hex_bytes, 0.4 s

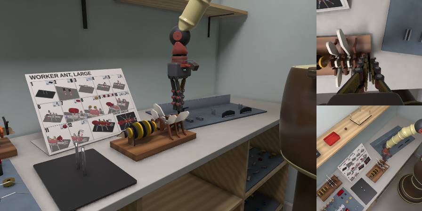R 86 216 926, 1 100 0, 74 -1 67, 5. Base. Camera 338, 0 23 97, 100 0 0

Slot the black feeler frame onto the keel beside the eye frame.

8017FB84A800800800FFF800800800
